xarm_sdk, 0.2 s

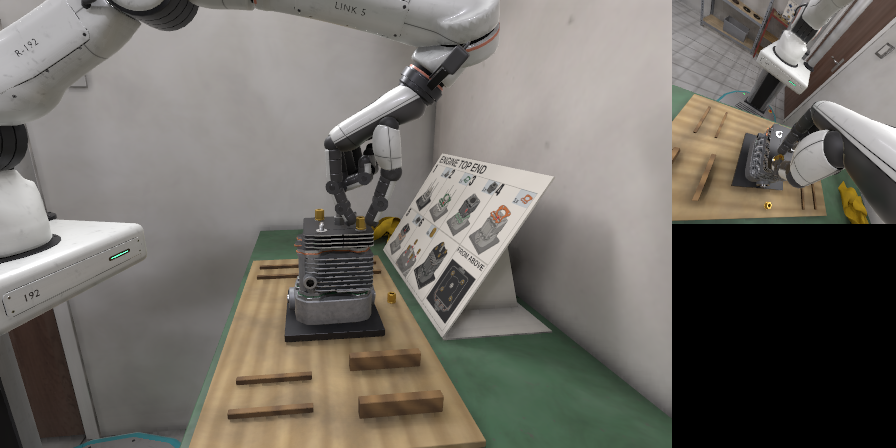R 626 122 1006, 0 1 -100, -100 5 0, 2, tips 23 50 177, 23 83 178, 9 64 89, -14 61 79, -31 60 72. Base. Camera 686 -410 1144, -18 94 -28, 98 18 -1
arm.set_servo_cartesian([625.5, 122.2, 1006.3, -179.9, 0.4, -93.0])
arm.set_gripper_position(14)
arm.move_thumb(22.5, 49.7, 176.6)
arm.move_index(22.9, 82.7, 177.6)
arm.move_middle(9.5, 63.7, 88.6)
arm.move_ring(-14.2, 60.7, 79.4)
arm.move_little(-31.3, 59.7, 71.9)
base.move(0.0, 0.0, 0.0)

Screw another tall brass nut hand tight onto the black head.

arm.set_servo_cartesian([625.6, 122.5, 1005.7, -179.9, 0.0, -71.9])
arm.set_gripper_position(29)
arm.move_thumb(22.5, 48.6, 176.5)
arm.move_index(22.8, 84.1, 177.6)
arm.move_middle(9.4, 63.7, 88.6)
arm.move_ring(-14.3, 60.7, 79.2)
arm.move_little(-30.6, 59.4, 72.2)
